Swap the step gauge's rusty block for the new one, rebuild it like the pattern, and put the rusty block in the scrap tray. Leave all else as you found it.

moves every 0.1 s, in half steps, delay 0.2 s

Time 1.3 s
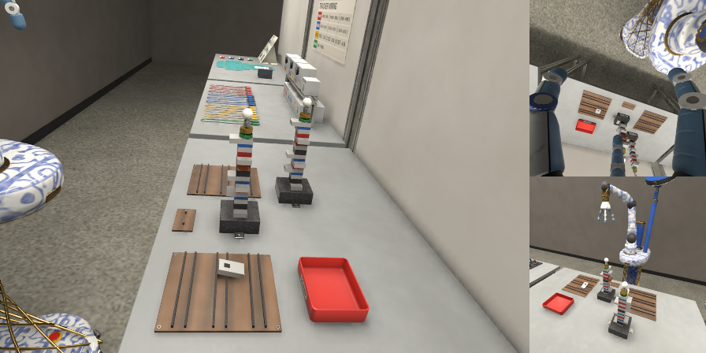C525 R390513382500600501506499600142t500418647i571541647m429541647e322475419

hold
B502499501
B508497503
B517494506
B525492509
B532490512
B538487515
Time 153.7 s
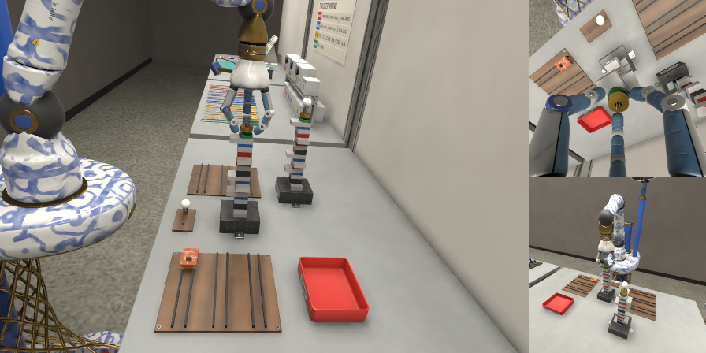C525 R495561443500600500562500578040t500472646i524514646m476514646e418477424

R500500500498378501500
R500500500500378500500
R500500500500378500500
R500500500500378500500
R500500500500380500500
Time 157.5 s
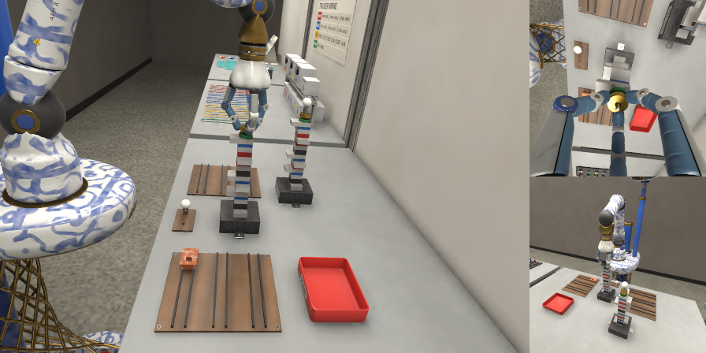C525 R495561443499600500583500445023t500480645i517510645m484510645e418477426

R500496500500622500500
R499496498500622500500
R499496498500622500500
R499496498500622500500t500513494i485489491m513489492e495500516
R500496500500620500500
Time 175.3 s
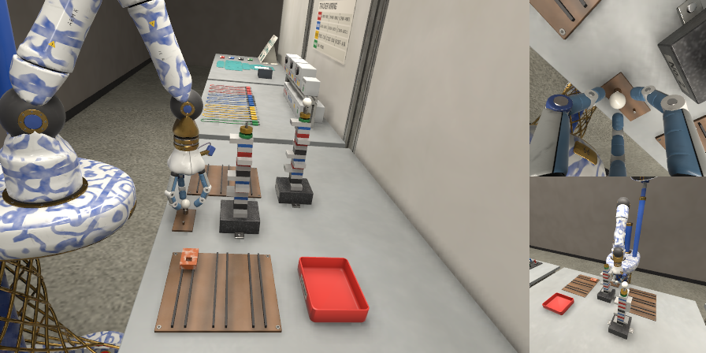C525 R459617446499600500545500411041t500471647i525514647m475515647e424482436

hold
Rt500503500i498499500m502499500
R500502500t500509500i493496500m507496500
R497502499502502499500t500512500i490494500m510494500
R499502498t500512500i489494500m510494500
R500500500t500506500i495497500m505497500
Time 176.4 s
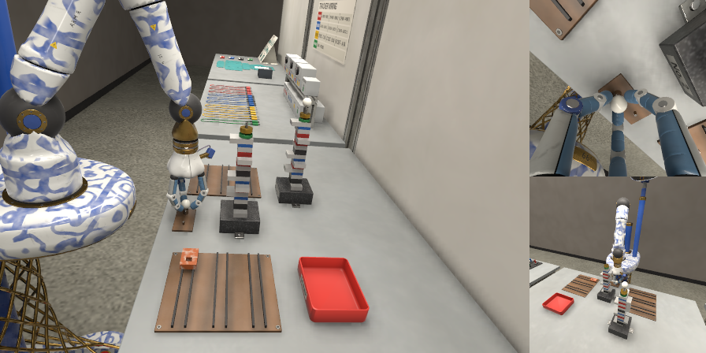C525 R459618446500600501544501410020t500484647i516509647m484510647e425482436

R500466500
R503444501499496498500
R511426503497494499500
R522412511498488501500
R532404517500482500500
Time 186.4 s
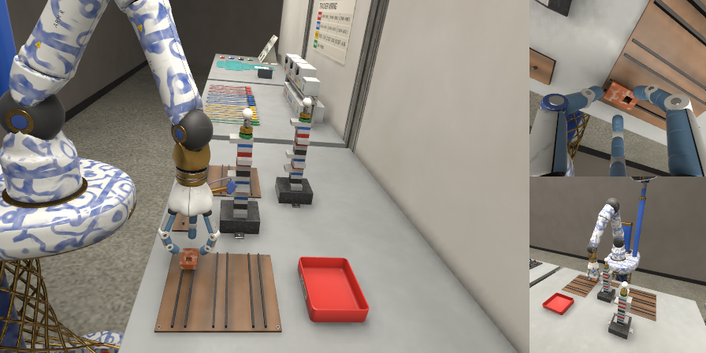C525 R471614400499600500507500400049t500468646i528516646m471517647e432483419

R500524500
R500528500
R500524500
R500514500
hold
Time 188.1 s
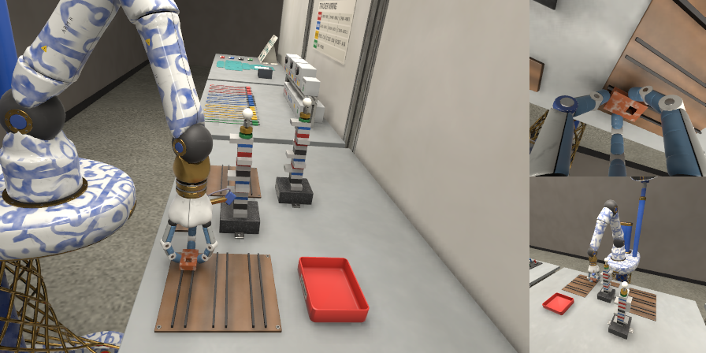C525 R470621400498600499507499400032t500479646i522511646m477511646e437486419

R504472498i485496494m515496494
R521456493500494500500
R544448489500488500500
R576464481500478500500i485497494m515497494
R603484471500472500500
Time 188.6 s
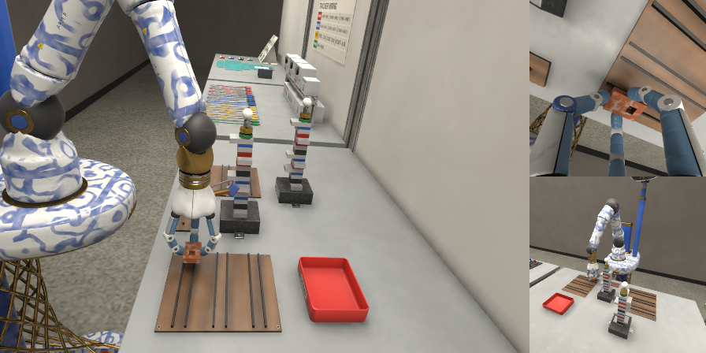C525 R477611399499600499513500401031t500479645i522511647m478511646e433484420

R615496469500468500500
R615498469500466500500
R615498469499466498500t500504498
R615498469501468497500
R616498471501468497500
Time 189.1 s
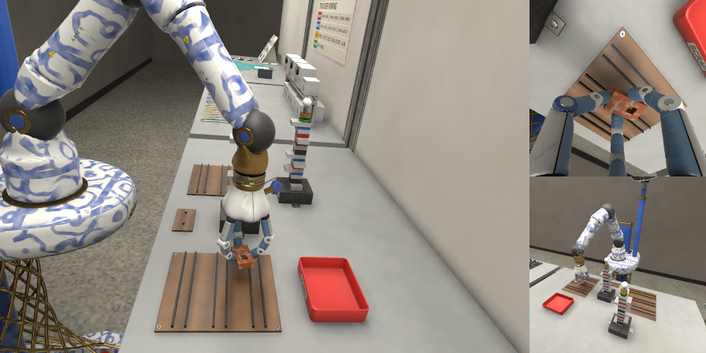C525 R504610391498600499539500408031t500480645i522512647m478512647e448495416

R615498469501468497500
R614500470501468497500t500503499i484497494
R606502469501470497500
R583504477500476496500m516497494
R559506484500482496500
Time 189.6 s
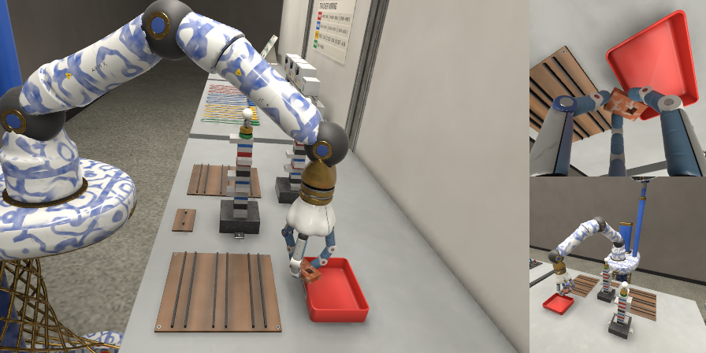C525 R536611383498600500565501424031t500480645i522512647m478512647e464516407

R530504493
hold
R502500499499500498500i484497494
R500498500
R501502502499500498500t500502499
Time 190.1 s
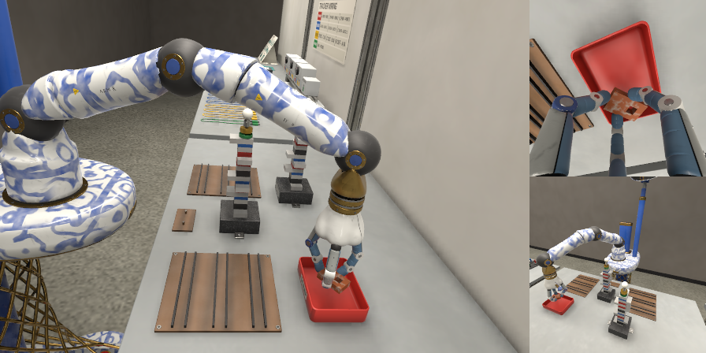C525 R542612382499600499570500428031t500480645i522512647m478512647e468525404

R504516503495498496500
R506532503492498493500
R505542504i484498494
R501542502
R500534500m516498494
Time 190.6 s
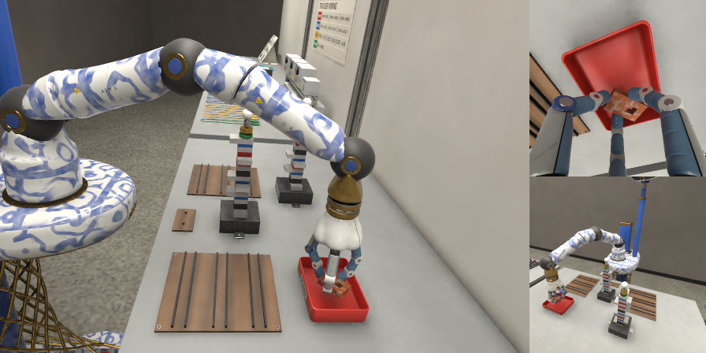C525 R543619382502600496570495429031t500479645i522512647m478512647e468526406

R500522500
R500510500
hold
Rt500501500
Ri483498494
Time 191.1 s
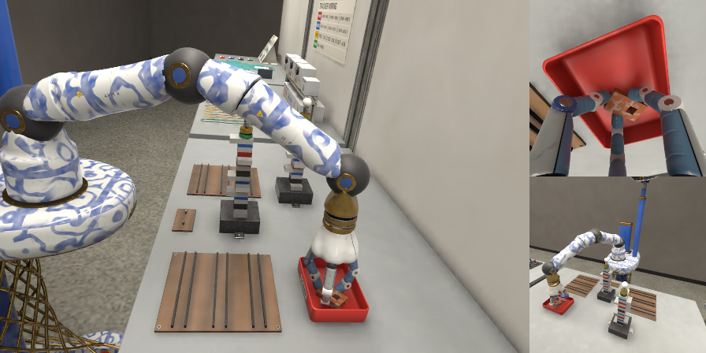C525 R543623382502600496570495429031t500480645i522512647m478512647e469529406

Ri488497496m512497496
R500500500t500501500i496499499m504499499
Rt500500499i501500500m500501500
Rt500499500i501501500m499501500
Rt500498500i502501500m499501500
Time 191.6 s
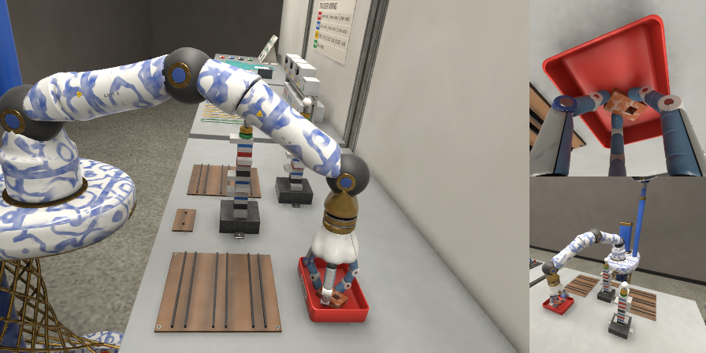C525 R543623382502600496570495429033t500479645i523512647m476512647e469529406

Rt500497500i502502500m499501500
R500496500t500497500i502502500m498502499
R500480500i502502500
R498460501i501501500
R490438503t500498501m501500500
R482422505t500497501i499500500
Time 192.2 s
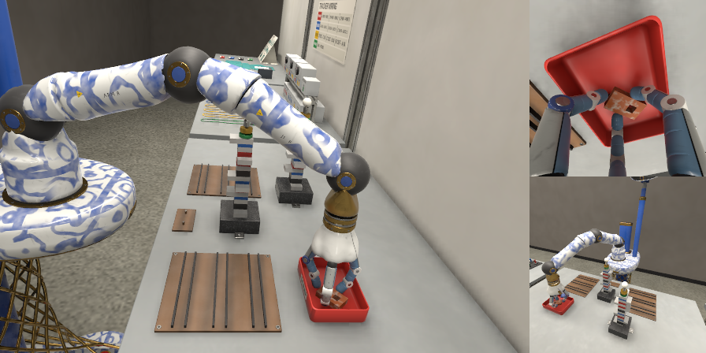C525 R543620382502600496570495429040t500475645i526514647m474515646e468526407

R468416508t500497501
R456418511t500497501
R449424512
R449432512
R457448510
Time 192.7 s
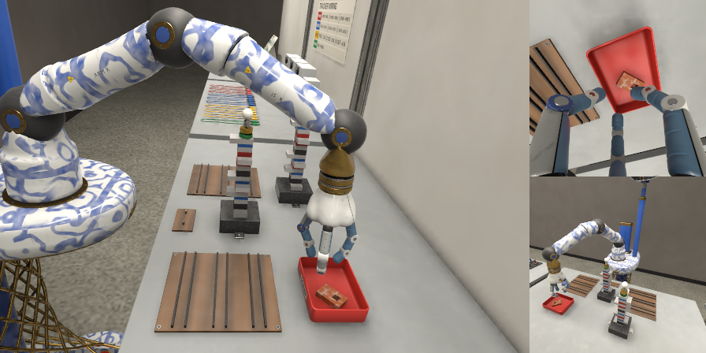C525 R534598385503600496570495429041t500472647i525514647m475514646e459508410

R470464507
R486482503
hold
hold
hold
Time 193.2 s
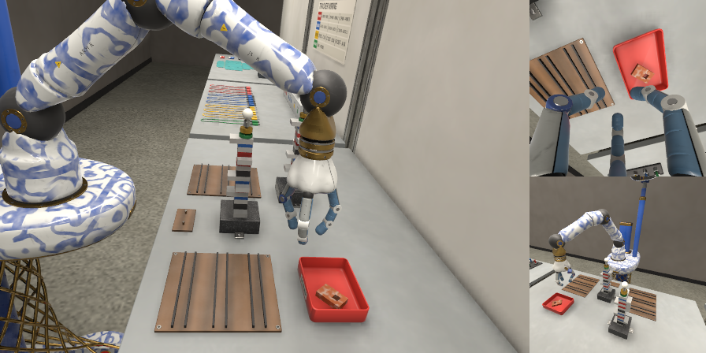C525 R527590386503600496570495429042t500471647i525514647m475514646e452500411

hold
hold
hold
hold
hold
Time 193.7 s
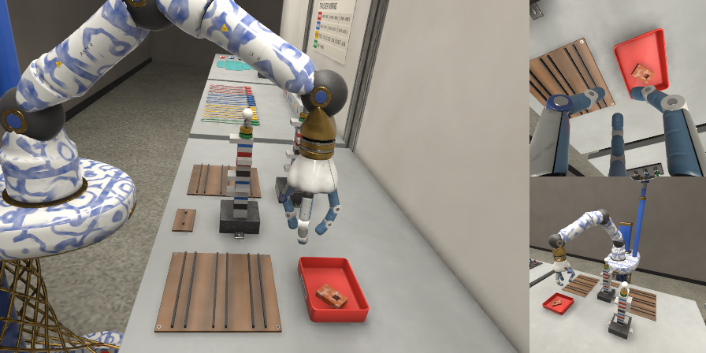C525 R527590386502600496570495429042t500471647i525514647m475514646e453500411

hold
hold
hold
hold
hold
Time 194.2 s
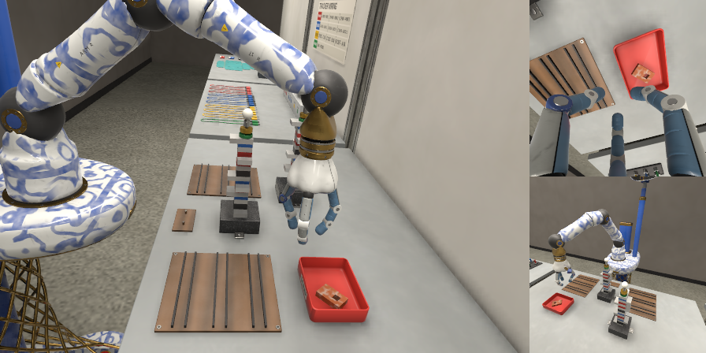C525 R527590386502600496570495429042t500471647i525514647m475514646e453500411

done
